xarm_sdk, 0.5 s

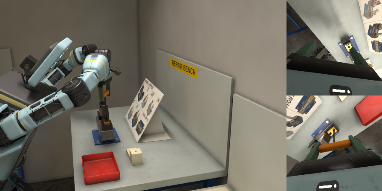R 474 65 1133, 0 1 -100, -30 -95 -1, 89. L 382 372 1126, 1 0 -100, 82 -57 0, 110. Base. Camera 560 -1385 1546, 7 96 -28, 100 -8 -2
right.set_servo_cartesian([473.9, 65.3, 1133.1, -179.7, 0.0, -17.6])
right.set_gripper_position(690)
left.set_servo_cartesian([382.0, 372.2, 1126.2, 179.8, -0.3, 55.0])
left.set_gripper_position(850)
base.move(0.0, 0.0, 0.0)

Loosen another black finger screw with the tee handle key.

right.set_servo_cartesian([475.7, 66.0, 1132.1, -179.4, -0.4, 50.1])
right.set_gripper_position(614)
left.set_servo_cartesian([382.2, 372.3, 1126.0, 179.8, -0.3, 55.0])
